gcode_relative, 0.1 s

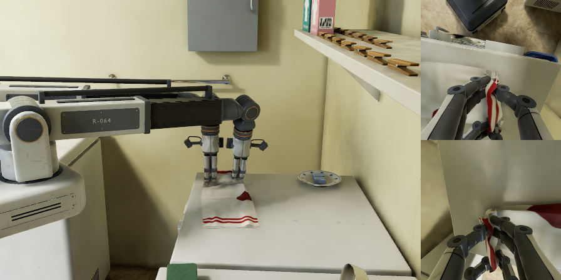R 678 -248 44, 10 26 -96, -60 -75 -27, 0, tips 0 -7 147, 12 6 148, -12 6 147. L 607 -196 36, -1 0 -100, 61 79 -1, 0, tips 0 8 147, 12 -8 148, -12 -7 148. Camera -296 -1256 575, 62 73 -28, 76 -65 -1

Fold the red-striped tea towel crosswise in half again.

T1 G91 G1 X-3.6 Y-4.8 Z-2.4
T2 G91 G1 X-3.8 Y-3.8 Z-2.0
